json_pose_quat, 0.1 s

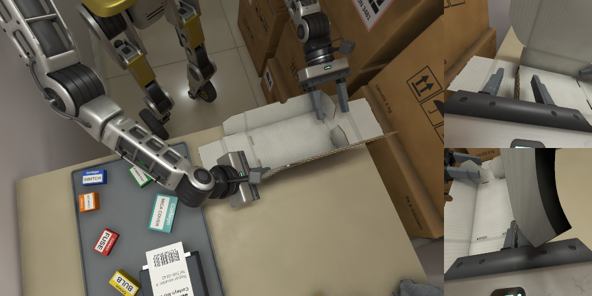R 601 -95 36, 33 72 -61, 91 -42 0, 2. L 602 139 52, 84 -39 -37, -42 -91 0, 58. Base. Camera 607 -250 642, -20 19 -96, 67 74 1
{"right": {"position": [0.601, -0.095, 0.036], "rotation": [0.236, -0.757, -0.484, -0.372], "gripper": 0.002}, "left": {"position": [0.602, 0.139, 0.052], "rotation": [0.122, 0.808, -0.176, 0.548], "gripper": 0.058}, "base": [0.000, 0.000, 0.000]}

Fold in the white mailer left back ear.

{"right": {"position": [0.600, -0.094, 0.030], "rotation": [0.236, -0.759, -0.483, -0.368], "gripper": 0.000}, "left": {"position": [0.619, 0.130, 0.045], "rotation": [0.119, 0.818, -0.177, 0.534], "gripper": 0.048}}
